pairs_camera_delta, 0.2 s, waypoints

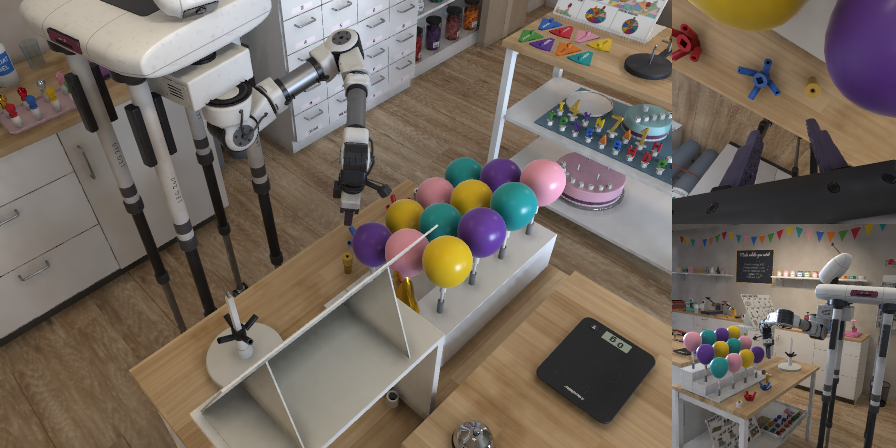R 34 -31 1518, -4 55 83, -9 83 -56, 50. Base. Camera 2004, -5 -71 -70

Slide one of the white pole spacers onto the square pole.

position x=+26 y=-32 z=+37 rotation rx=-0.2 ry=-6.9 rz=-7.3 | base forward=+0 left=+0 turn_left=+0.0
